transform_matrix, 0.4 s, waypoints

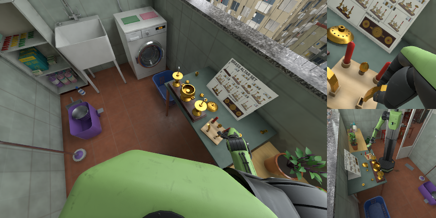R 375 -344 164, 9 10 -99, 77 -64 1, 2, tips 15 36 124, 16 60 125, 6 45 62, -10 43 55. Base. Camera 114 11 886, 47 9 -88, 18 -98 0
matrix: 0.635 0.767 0.091 0.375 0.761 -0.641 0.100 -0.344 0.135 0.006 -0.991 0.164; gripper: 0.002; thumb: 0.015 0.036 0.124; index: 0.016 0.060 0.125; middle: 0.006 0.045 0.062; ring: -0.010 0.043 0.055
base: 0.000 0.000 0.000

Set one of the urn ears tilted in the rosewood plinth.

matrix: 0.653 0.753 0.086 0.389 0.747 -0.659 0.095 -0.325 0.128 0.002 -0.992 0.210; gripper: 0.000; thumb: 0.021 0.075 0.101; index: 0.024 0.019 0.100; ring: -0.010 0.042 0.056
